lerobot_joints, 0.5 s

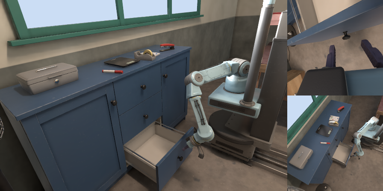R joints -63 87 38 90 -138 79 155, 178 557 194, 57 22 -79, -6 -95 -31, 60. Torso joints 195. Base. Camera -209 1321 1001, 61 -66 -44, -76 -65 -8
{"j1.pos": -63.2, "j2.pos": 86.6, "j3.pos": 38.3, "j4.pos": 89.5, "j5.pos": -138.1, "j6.pos": 79.1, "j7.pos": 155.2, "grip.pos": 83, "t1.pos": 195.4, "forward.pos": 0.0, "left.pos": 0.0, "turn_left.pos": 0.0}

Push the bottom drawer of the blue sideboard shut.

{"j1.pos": -70.1, "j2.pos": 98.2, "j3.pos": 31.2, "j4.pos": 74.0, "j5.pos": -144.8, "j6.pos": 80.3, "j7.pos": 159.1, "grip.pos": 83, "t1.pos": 195.5, "forward.pos": 0.2, "left.pos": 0.0, "turn_left.pos": 0.0}
